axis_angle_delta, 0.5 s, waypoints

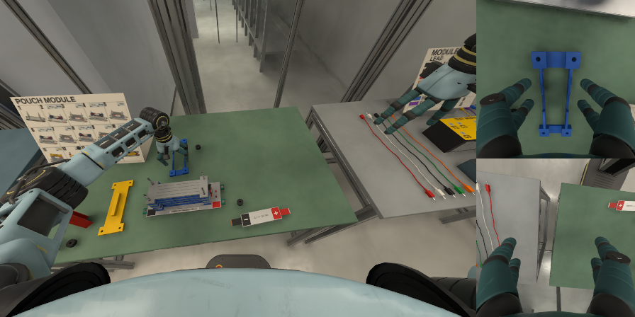R 449 -440 340, 0 0 -100, -25 97 0, 112, tips 19 -66 131, 19 66 131, -19 66 131, -19 -66 131. L 535 275 48, 0 0 -100, -23 97 0, 71, tips 19 44 131, 19 -44 131, -19 -43 132, -19 44 131. Base. Head 0 54. Camera 126 -1 621, 58 0 -81, 0 -100 0

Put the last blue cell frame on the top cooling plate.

right position: 0.0 0.0 0.0; thumb: 0.0 0.0 0.0; index: 0.0 0.0 0.0; middle: 0.0 0.0 0.0; ring: 0.0 0.0 0.0
left position: -0.2 0.0 -3.4; rotation: 0.60 -0.79 -0.11 0.1; gripper: 7.1; index: 0.0 0.0 0.0; middle: 0.0 0.0 0.0; ring: 0.0 0.1 0.0
base: 0.0 0.0 0.0
